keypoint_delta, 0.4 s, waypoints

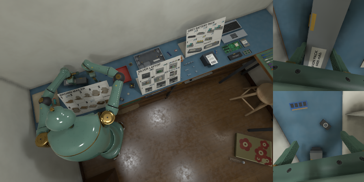R -427 1222 545, 0 100 0, 34 0 -94, 110. L -661 1320 526, 0 100 0, 13 0 -99, 59. Base. Camera 1354, -2 95 30, 100 2 0

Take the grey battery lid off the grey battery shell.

R500500501500502497500500497 L500497499499499511501499492 B500500500
